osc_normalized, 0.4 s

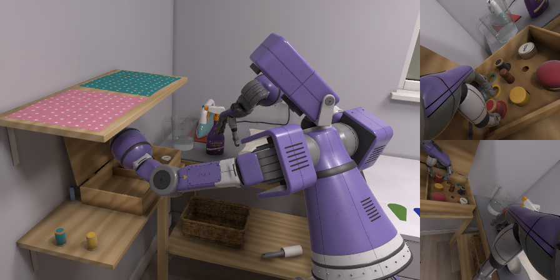R 413 76 183, 0 0 -100, 100 0 0, 96, tips 15 -12 123, 21 106 124, 4 106 125, -13 107 122. L 657 370 55, 14 3 -99, -72 69 -8, 35, tips 15 -21 124, 24 -72 126, 6 -72 126, -10 -40 66. Base. Camera -486 836 676, 73 -56 -40, -58 -81 6

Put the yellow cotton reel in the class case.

[0.000, 0.000, 0.000, 0.000, 0.000, 0.000, -1.00, 0.000, 0.000, 0.000, 0.000, 0.000, 0.000, 0.000, 0.000, 0.000, 0.000, 0.000, 0.000, 0.005, 0.004, 0.107, 0.000, 0.000, 0.000, 0.26, 0.000, 0.000, 0.000, 0.000, 0.000, 0.000, 0.000, 0.000, 0.000, 0.000, 0.000, 0.000, 0.000, 0.000, 0.000]
